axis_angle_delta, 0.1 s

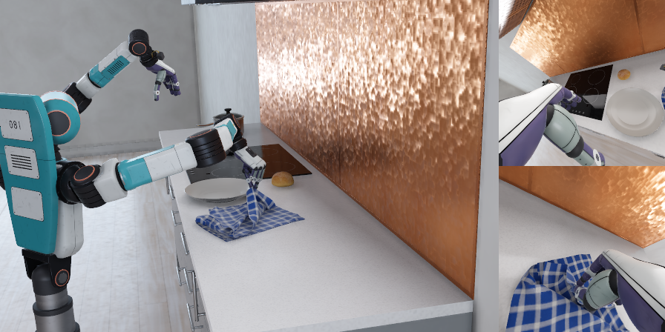R 573 -398 1015, -4 14 -99, 25 -96 -15, 0, tips 15 43 120, 17 57 121, 7 33 70, -8 29 65, -17 31 57. L 560 -54 1314, 0 0 -100, -100 0 0, 93, tips 15 10 122, 21 -103 119, 4 -105 123, -13 -106 119, -28 -102 98. Camera -1072 -1524 1615, 79 55 -26, 56 -83 -5

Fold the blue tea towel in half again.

right position: -0.4 3.2 -0.5; rotation: -0.84 -0.10 0.53 3.6; gripper: 0.0; thumb: 0.4 2.6 -1.4; index: 0.6 -3.1 -1.5; middle: 0.0 0.0 0.0; ring: 0.0 0.0 -0.2; little: 0.1 0.0 0.1
left position: 0.0 0.0 0.0
